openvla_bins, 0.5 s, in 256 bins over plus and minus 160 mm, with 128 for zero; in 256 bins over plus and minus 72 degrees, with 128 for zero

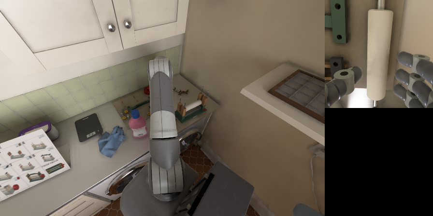R 11 -110 1120, 0 65 76, 81 -44 38, 53, tips 0 -39 175, 30 38 178, 0 37 178, -30 38 178. Base. Head -49 49. Camera 861, 0 -65 -76

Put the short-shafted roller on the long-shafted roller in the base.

125 147 151 128 128 128 89 128 128 128 128 128 128 128 128 128 128 128 128 128 128 128 128 128
